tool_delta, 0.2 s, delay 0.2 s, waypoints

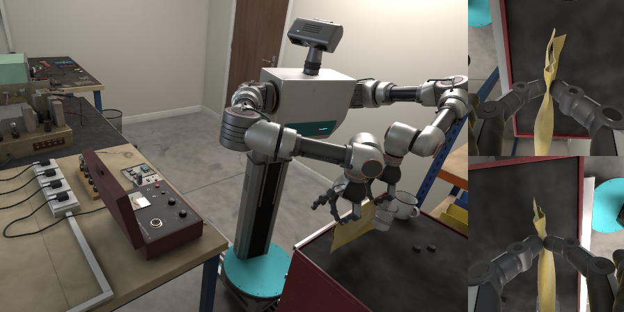R 384 568 708, 0 100 0, -61 0 79, 0, tips 0 -12 144, 23 77 145, 0 5 145, -23 78 145. L 538 568 823, 0 100 0, 61 0 -79, 0, tips 0 12 144, 23 -78 145, 0 -5 145, -23 -77 145. Base. Camera 1682, 6 48 87, 99 -11 0

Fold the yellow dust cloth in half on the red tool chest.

R501564500500500500500t500507497i500500500m500489495r500500500 L505428500500500500500t500493497i500500500m500511495r500499500 B500500500
